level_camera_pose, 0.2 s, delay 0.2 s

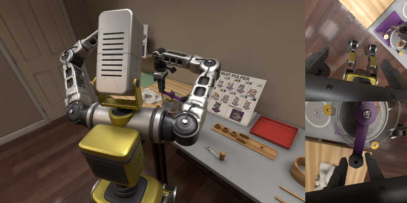R 15 438 824, 0 100 0, -41 0 -91, 37. L -175 267 809, 0 100 0, 95 0 -31, 110. Base. Camera 704, -5 54 84, 100 10 0
R504609456500600500459500409037 L456567452500600500595500469110 B500500500

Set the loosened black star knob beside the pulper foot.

R504609456500600500460500408000
